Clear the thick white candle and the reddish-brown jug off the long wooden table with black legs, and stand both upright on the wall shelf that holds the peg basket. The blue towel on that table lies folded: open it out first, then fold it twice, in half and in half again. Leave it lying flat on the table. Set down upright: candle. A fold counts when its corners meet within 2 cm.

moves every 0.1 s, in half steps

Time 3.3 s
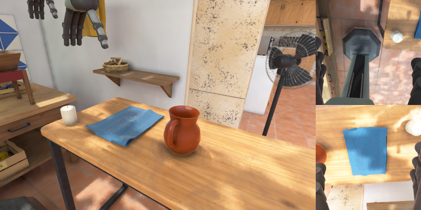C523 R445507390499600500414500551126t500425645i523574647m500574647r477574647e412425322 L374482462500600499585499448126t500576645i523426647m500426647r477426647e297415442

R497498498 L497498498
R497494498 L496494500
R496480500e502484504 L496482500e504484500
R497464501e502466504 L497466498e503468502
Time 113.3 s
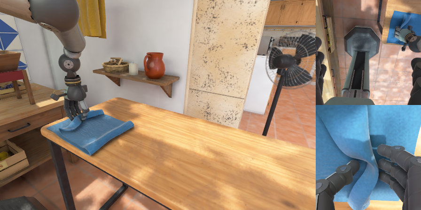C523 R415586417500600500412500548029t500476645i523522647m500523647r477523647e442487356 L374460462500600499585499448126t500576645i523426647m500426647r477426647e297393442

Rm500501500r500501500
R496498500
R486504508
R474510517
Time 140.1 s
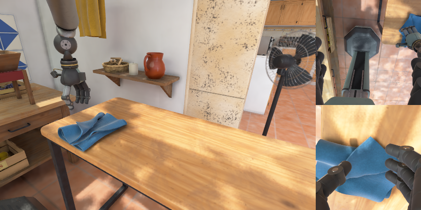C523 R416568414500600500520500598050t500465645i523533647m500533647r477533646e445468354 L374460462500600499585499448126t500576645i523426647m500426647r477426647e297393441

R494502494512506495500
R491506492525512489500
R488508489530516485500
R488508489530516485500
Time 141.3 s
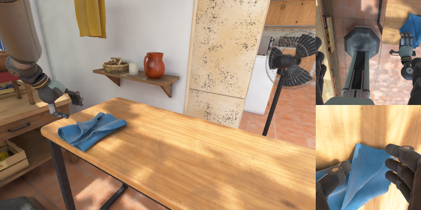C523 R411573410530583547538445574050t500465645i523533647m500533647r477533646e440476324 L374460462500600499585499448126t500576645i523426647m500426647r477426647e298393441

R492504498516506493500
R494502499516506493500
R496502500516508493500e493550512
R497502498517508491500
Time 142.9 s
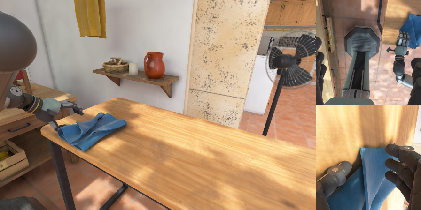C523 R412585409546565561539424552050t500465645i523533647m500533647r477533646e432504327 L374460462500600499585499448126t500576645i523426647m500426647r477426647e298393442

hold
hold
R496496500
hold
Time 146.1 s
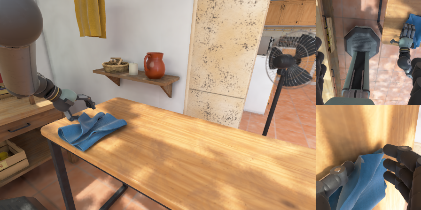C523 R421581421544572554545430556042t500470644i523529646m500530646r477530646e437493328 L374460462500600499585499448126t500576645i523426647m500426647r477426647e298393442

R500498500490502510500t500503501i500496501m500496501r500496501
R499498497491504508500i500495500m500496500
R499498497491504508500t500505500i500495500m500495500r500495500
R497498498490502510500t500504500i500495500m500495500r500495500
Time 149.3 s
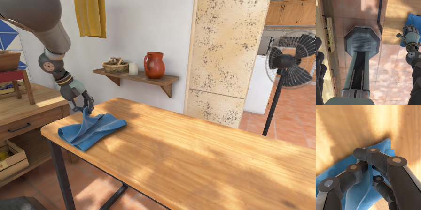C523 R424578420530590530567457561000t500492645i523489641m500509649r477495644e441487338 L374460462500600499585499448126t500576645i523426647m500426647r477426647e297393442

R548462493484528523500
R555468493483528525500
R561476491483526525500
R566488490484524523500
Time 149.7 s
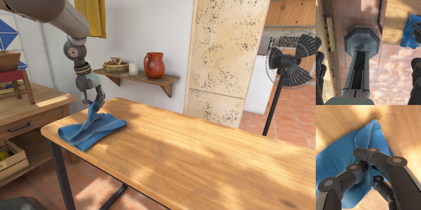C523 R436572418518597514584478549000t500492645i523489641m500509649r477495644e443483340 L374460462500600499585499448126t500576645i523426647m500426647r477426647e297393442

R568500491486522520500
R568510491487522518500
R566522490488520516500
R562534489492514514500
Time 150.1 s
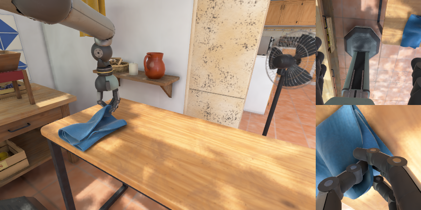C523 R453575416503600501594497535000t500492645i523489641m500509649r477495644e443483345 L374460462500600499585499448126t500576645i523426647m500426647r477426647e297393442

R556542491495510509500
R535528492
R509508496498502499500
hold
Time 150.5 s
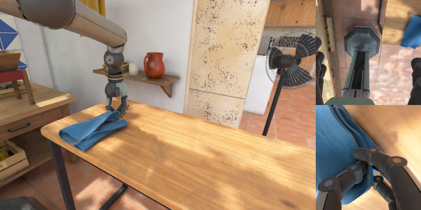C523 R459581415500600499595500532000t500492645i523489641m500509649r477495644e443485348 L375460462500600499585499448126t500576645i523426647m500426647r477426647e297393442

hold
hold
hold
hold
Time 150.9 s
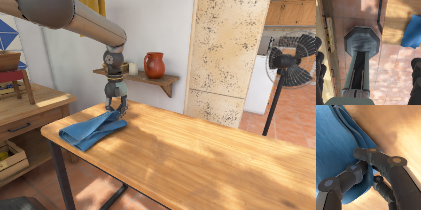C523 R459581415500600499595500532000t500492645i523489641m500509649r477495644e443485348 L374460462500600499585499448126t500576645i523426647m500426647r477426647e297393442

hold
hold
R504500498
R509504496
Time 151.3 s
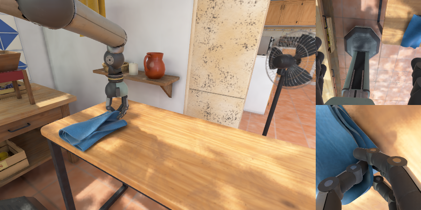C523 R460581415500600499595500532000t500492645i523489641m500509649r477495644e443486348 L374460462500600499585499448126t500576645i523426647m500426647r477426647e297393442

R511506497t500516491i500505502m500485493r500499499e500496507
R511502497t500508496i500511504m500491495r500505501
R509498496t500499499i500516504m500499497r500513502
R507498495t500501500i500513504m500495497r500509502
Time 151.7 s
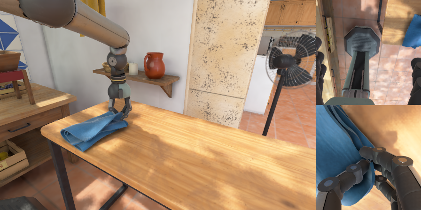C523 R462582414500600499595500532002t500492645i523500644m500511648r477502645e443485349 L374460462500600499585499448126t500576645i523426647m500426647r477426647e297393442

R509498496t500497500i500511502m500497497r500511501
R509498496i500506502m500496498r500505501
R509498496t500494500i500507501m500500497r500506500
R511496493t500497500i500503501m500498498r500501501
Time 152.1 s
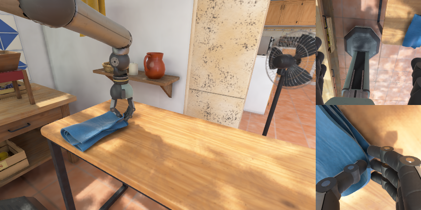C523 R465582413500600499595500532004t500488645i523509647m500510646r477510646e443485349 L374460462500600499585499448126t500576645i523426647m500426647r477426647e297393442

R515496490t500494499i500505500m500503498r500504500
R520496486t500498500i500502500m500502500r500502500
R524496482t500496500i500505500m500506501r500505500
R528496479t500499500i500503500m500504502r500503500
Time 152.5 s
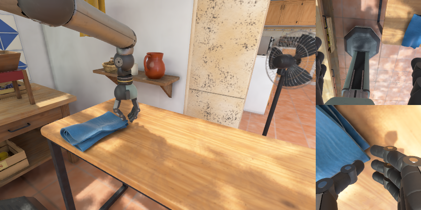C523 R469582411500600499595500532009t500485645i523512647m500512645r477512647e443484348 L374460462500600499585499448126t500576645i523426647m500426647r477426647e297393442

R529496478502500501500t500496500i500506500m500506501r500505500
R526492478t500499500i500502500m500502501r500502500
R520476482t500496500i500505500m500505500r500505500
R509454489t500499500i500501500m500501500r500502500
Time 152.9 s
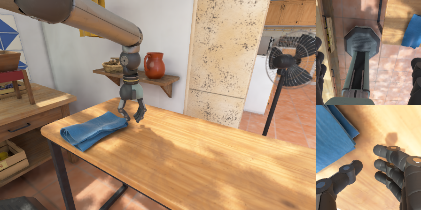C523 R476578406500600500595500532018t500482645i523517647m500517647r477517647e443483346 L375460462500600499585499448126t500576645i523426647m500426647r477426647e297393442

R495434493t500495500i500505500m500505500r500505500
R485428494t500493500i500507500m500507500r500507500e505462484
R486452496t500490500i500510500m500510500r500510500
R494480499t500488500i500512500m500511500r500511500
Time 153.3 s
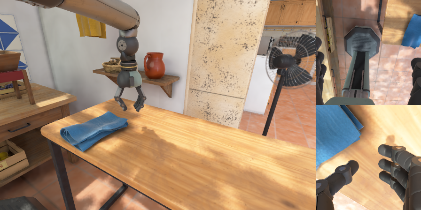C523 R474567405500600500595500532032t500475645i523524647m500524647r477525647e444476342 L374460462500600499585499448126t500576645i523426647m500426647r477426647e297393442

Rt500489500i500510500m500510500r500510500
hold
hold
hold
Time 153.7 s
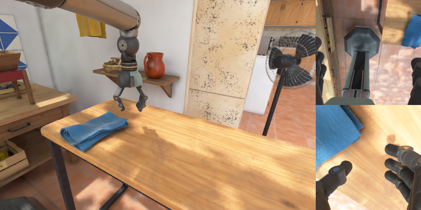C523 R475567406500600500595500532049t500466645i523532647m500532647r477533647e444476342 L375460462500600499585499448126t500576645i523426647m500426647r477426647e297393442

R475498483505488491500t500505500i500496500m500496500r500495500
R457500466512476484500t500509500i500492500m500492500r500492500
R451500458514472480500t500511500i500489500m500489500r500489500
R451498458515472481500t500506498i500497499m500497499r500497499
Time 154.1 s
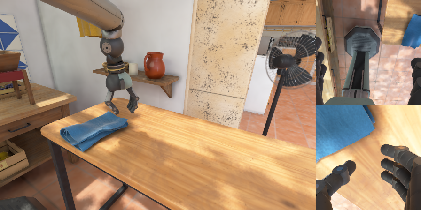C523 R468567400509599507589489544037t500472645i523526647m500526647r477526647e442474328 L374460462500600499585499448126t500576645i523426647m500426647r477426647e297393442

R450500459515472481500t500501500i500499500m500499500r500499500
R450502462515472481500t500502500i500498500m500498500r500498500
R450502462515472481500t500504500i500497500
R451500460514472483500t500512496i500493498m500493498r500493498
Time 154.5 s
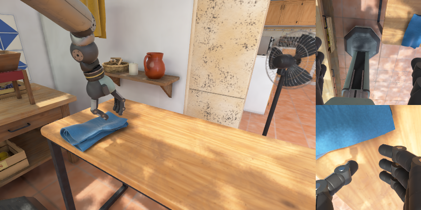C523 R457568391521595523573469561029t500476645i523523647m500523647r477523647e435466310 L374460462500600499585499448126t500576645i523426647m500426647r477426647e297393442

R451500460514472483500t500501500i500498500m500498500r500498500
R451502460515472481500t500503500i500498500m500498500r500498500
R451504460515472481500t500506498i500496499m500496499r500496499e457460447
R450506462515472481500t500498501i500500501m500500501r500500501e459468455
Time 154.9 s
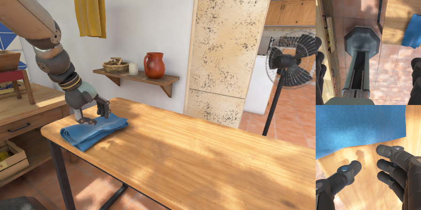C523 R447569383527588538554453570020t500482643i523519646m500519646r477519646e426457297 L374460462500600499585499448126t500576645i523426647m500426647r477426647e297393442

R449512461520476482500t500497501e464474466
R444520454524482482500i500502501m500502501r500502501e475482476
R444522454527488481500e493500492
R444526454529490482500
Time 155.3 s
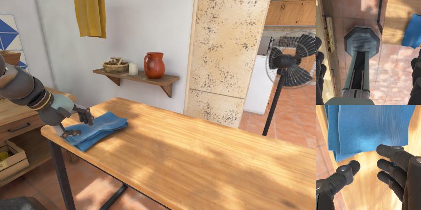C523 R437572375531578554540438567025t500478644i523521647m500521647r477521647e420453292 L374460462500600499585499448126t500576645i523426647m500426647r477426647e298393442

R447532456529490482500
R452534459529492482500
R461530468526494483500
R473524482525496485500
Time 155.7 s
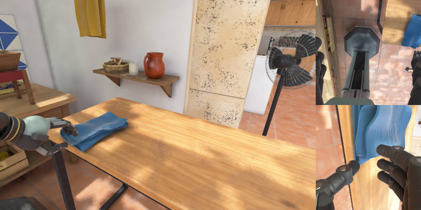C523 R427579365537560571527420554025t500478645i523521647m500521647r477521647e429468302 L374460462500600499585499448126t500576645i523426647m500426647r477426647e298393442

R483522493524498486500e528610567
R484520500522500490500e503592534
R481516501516500493500e486564504
R487510502512500495500e480536484
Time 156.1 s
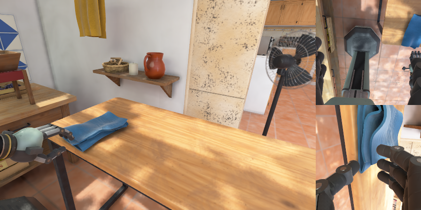C523 R424583365539548578522412543025t500478645i523521647m500521647r477521647e432487310 L374460462500600499585499448126t500576645i523426647m500426647r477426647e297393442

R496506495507502495500e477520473
R497508494507502495500e477518473
R495510497507500495500e476522477
R494510499507500495500e475522479
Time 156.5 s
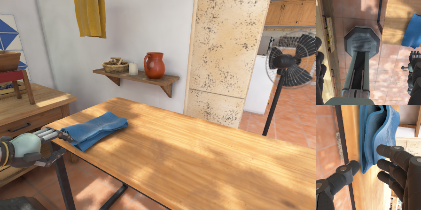C523 R424585365541541581519409537025t500478645i523521647m500521647r477521647e427491304 L374460462500600499585499448126t500576645i523426647m500426647r477426647e298393442

R495508497507500495500e474522478
R497504494506502497500e481512482
hold
hold
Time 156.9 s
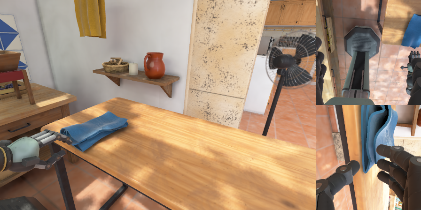C523 R423586364543538582517407533025t500478645i523521647m500521647r477521647e422494301 L374460462500600499585499448126t500576645i523426647m500426647r477426647e298393442

R500498500
hold
R500500504506500497500t500502500i500497500m500497500r500497500
R505504512518500489500t500503499i500498499m500498499r500498499e464540482
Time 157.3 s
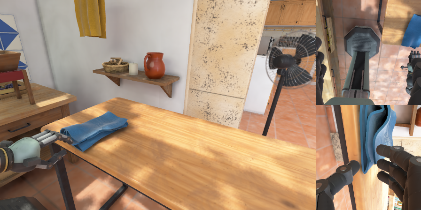C523 R424586365543534584516406530024t500478645i523520647m500520647r477520647e422495301 L374460462500600499585499448126t500576645i523426647m500426647r477426647e298393442

R509506517523500488500t500501500i500499500m500499500r500499500e451550476
R511504513518500489500t500501500i500499500m500499500r500499500e462536485
R512500519511500493500t500505499i500497500m500497500r500497500e480522495
R512502519t500499500i500501500m500501500r500501500e494508499
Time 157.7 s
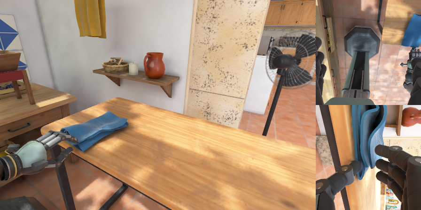C523 R427587369545521587509402519019t500481644i523518646m500518646r477518646e414503297 L374460462500600499585499448126t500576645i523426647m500426647r477426647e298393442

R512500516t500503499i500498499m500498499r500498499
Rt500499501i500501500m500501500r500501500
hold
Rm500500501
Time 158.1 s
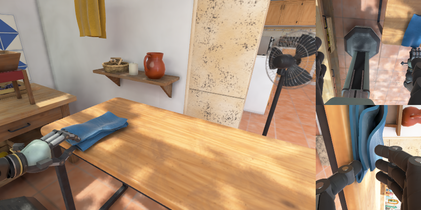C523 R428587370545521587509402519020t500481645i523518646m500518646r477518646e414504297 L374460462500600499585499448126t500576645i523426647m500426647r477426647e298393442

hold
R497498501t500503500i500498500m500497500r500497500
R496500502t500505500i500496500m500495500r500496500e494500494
R496502502m500495500e492500493
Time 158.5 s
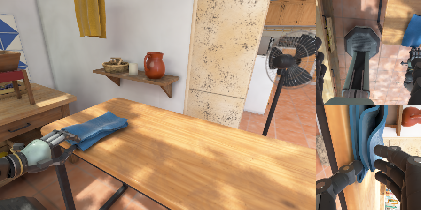C523 R428588370545521587509402519017t500482645i523517646m500516647r477516646e414504297 L374460462500600499585499448126t500576645i523426647m500426647r477426647e298393442

Rt500505500i500496500m500495500r500496500
R497498501t500505500i500496500m500495500r500496500
Rt500505500i500496500m500495500r500496500
Rt500505500i500496500m500495500r500496500
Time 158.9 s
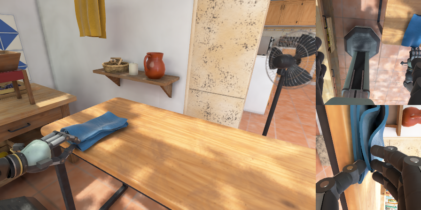C523 R428588370545521587509402519004t500488645i523512646m500510647r477512646e413504296 L374460462500600499585499448126t500576645i523426647m500426647r477426647e298393442

Rt500505500i500496500m500494500r500496500
Rt500505500i500496500m500494500r500496500
Rt500506499i500496500m500493499r500496500
Rt500507499i500496500m500492499r500495500
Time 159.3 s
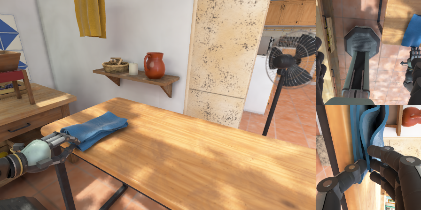C523 R428588370545521587509402519001t500489646i523508646m500508648r477508646e413504296 L374460462500600499585499448126t500576645i523426647m500426647r477426647e298393442

Rt500502499i500496500m500497498r500495500
Ri500495500m500497498r500495500
Ri500495500r500495500
Ri500494500
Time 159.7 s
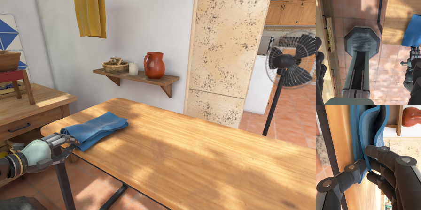C523 R428588370545521587509402519002t500489646i523504647m500508648r477503647e413504296 L374460462500600499585499448126t500576645i523426647m500426647r477426647e298393442

Rt500508497i500498499m500494498r500498499
Rt500513495i500496498m500491497r500497498
Rt500517492i500495496m500489496r500495497
R498496499
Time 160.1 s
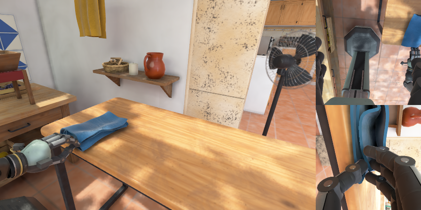C523 R428588370545521587509402519000t500491646i523502646m500509648r477499645e413504296 L374460462500600499585499448126t500576645i523426647m500426647r477426647e298393442

R501490498
R504486498e503488495
R505484499e502484492
R504488498e501488494
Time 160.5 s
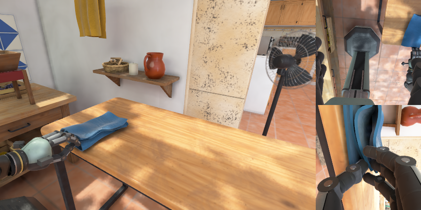C523 R429585370545521587509402519000t500491645i523502645m500509648r477497644e414501296 L374460462500600499585499448126t500576645i523426647m500426647r477426647e298393442

R501492498
hold
hold
hold
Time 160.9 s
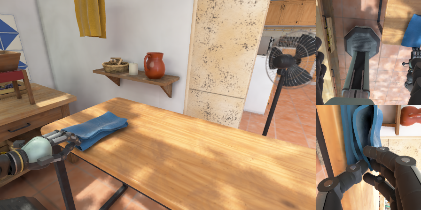C523 R429585370545521587509402519000t500491645i523502645m500509648r477497644e414501295 L374460462500600499585499448126t500576645i523426647m500426647r477426647e298393442

hold
R505494499
R512490495
R516492496e503488495
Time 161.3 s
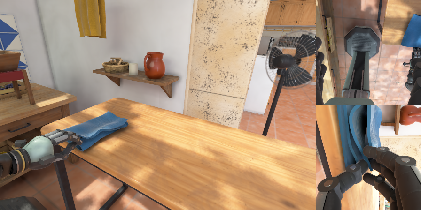C523 R431584370545521587509402519000t500492645i523502645m500509648r477497644e415500295 L374460462500600499585499448126t500576645i523426647m500426647r477426647e298393442

R518496497e498492492
R520500498e497492494
R520500498
R510500499
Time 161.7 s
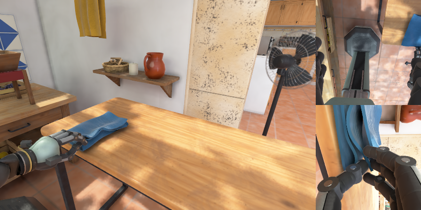C523 R436584369545521587509402519000t500492645i523502645m500509648r477497644e414498294 L374460462500600499585499448126t500576645i523426647m500426647r477426647e298393442

R503498499
hold
hold
hold
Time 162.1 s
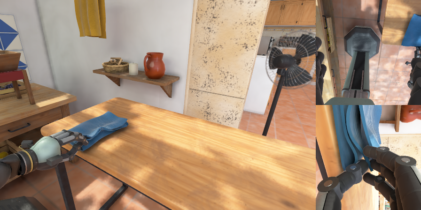C523 R436584369545521587509402519000t500492645i523502645m500509648r477497644e415498294 L374460462500600499585499448126t500576645i523426647m500426647r477426647e298393442

hold
Rt500509495i500499499m500493496r500504500
Rt500500498i500507500m500500498r500511502e494500494
Rt500494500i500511501m500505499r500515503
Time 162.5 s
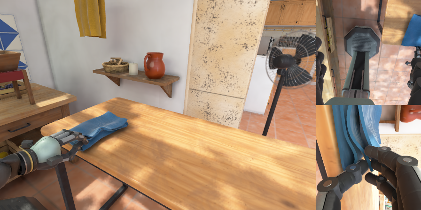C523 R436584369545521587509402519000t500492645i523504646m500510648r477500644e414498294 L374460462500600499585499448126t500576645i523426647m500426647r477426647e298393442

Rt500492500i500511501m500505499r500514502
Rt500492501i500508501m500504499r500509501
Rt500495500i500504500
Rt500498500i500501500m500501500
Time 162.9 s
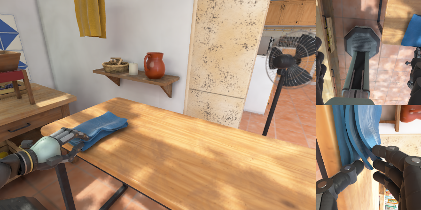C523 R436584369545521587509402519013t500484645i523515646m500514646r477514646e414498293 L374460462500600499585499448126t500576645i523426647m500426647r477426647e298393442

hold
R498500499t500501500
Rm500499500
Re494500494
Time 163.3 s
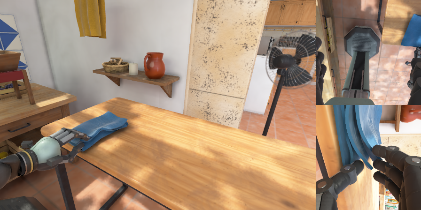C523 R436584369545521587509402519013t500484645i523515646m500514647r477514647e414498293 L374460462500600499585499448126t500576645i523426647m500426647r477426647e298393442

R497498498t500498500i500502500m500502500r500502500
R493500492t500496500i500504500m500504500r500504500
R490502485e487502490
R484502479i500502500e481500485
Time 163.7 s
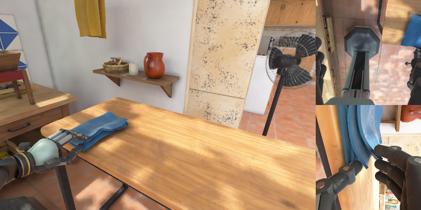C523 R435585367545521587509402519018t500481645i523518646m500517647r477517647e412499292 L374460462500600499585499448126t500576645i523426647m500426647r477426647e298393442

R477498475e485498487
R473492471e490494490
R472490472
R481494482
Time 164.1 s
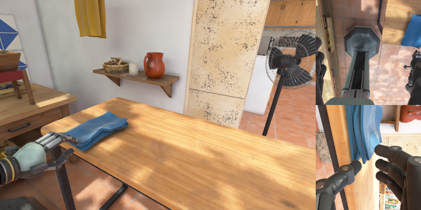C523 R430584362545521587509402519020t500481645i523518646m500518647r477518647e409498289 L374460462500600499585499448126t500576645i523426647m500426647r477426647e298393442

hold
hold
hold
hold
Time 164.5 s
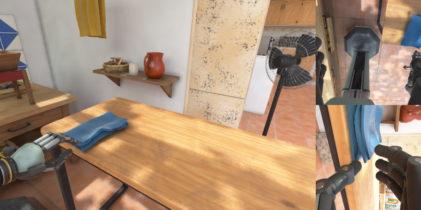C523 R430584361545521587509402519020t500480645i523518646m500518647r477518647e409498289 L374460462500600499585499448126t500576645i523426647m500426647r477426647e298393442

R514490496496486500500t500498500i500502500m500502500r500502500
R530480492493470500500t500495500i500505500m500505500r500505500
R537476492491464499500t500493500i500507500m500507500r500507500
R536478493491464499500
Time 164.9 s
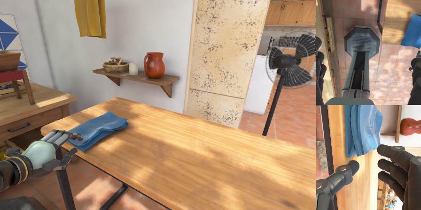C523 R436581360526526593505403525029t500476645i523523647m500523647r477523647e417490292 L375460462500600499585499448126t500576645i523426647m500426647r477426647e298393442

R537480496489464498500
R534482501489466498500
R532484509491466499500
R530490513491466499500
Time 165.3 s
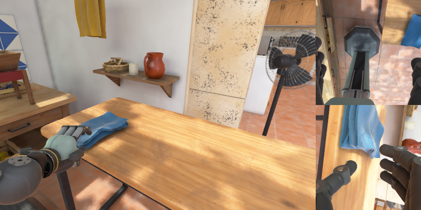C523 R442578361505532595498405532034t500474645i523525647m500525647r477525647e425482299 L374460462500600499585499448126t500576645i523426647m500426647r477426647e298393442

R529494517491464499500
R527496521491464499500
R528496523491464499500
R527498525491466499500
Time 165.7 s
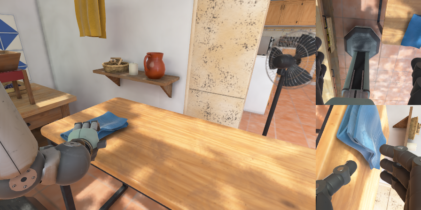C523 R448578366477538589487408536034t500473645i523525647m500525647r477525647e429480303 L374460462500600499585499448126t500576645i523426647m500426647r477426647e297393442

R524498526489466498500
R519498527489466498500
R516496532491470499500
R513498538493474500500
